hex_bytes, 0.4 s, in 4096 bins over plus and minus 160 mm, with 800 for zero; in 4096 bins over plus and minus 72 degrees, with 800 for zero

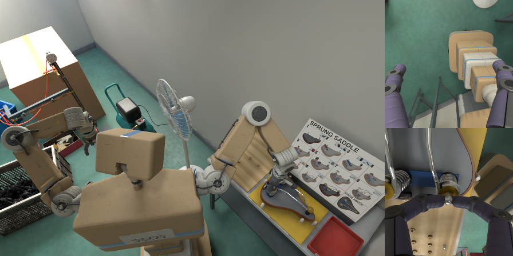R 320 1077 485, 0 100 0, -72 0 -69, 9, tips 0 -14 130, 0 12 130. L -519 939 643, 0 100 0, 99 0 13, 126, tips 0 75 146, 0 -74 147. Base. Camera 1203, -5 77 63, 100 7 0

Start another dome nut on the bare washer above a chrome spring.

8087EA8028007FFD80FFF800800800800800800800800800800800800000800800800800800800800800800
